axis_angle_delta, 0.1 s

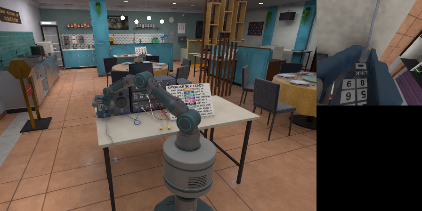R 576 577 842, 24 30 -92, -16 95 27, 18. Base. Camera -1000 402 1511, 92 -18 -36, -20 -98 -1

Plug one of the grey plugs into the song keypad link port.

position: 0.0 0.0 0.0; gripper: 0.0
base: 0.0 0.0 0.0
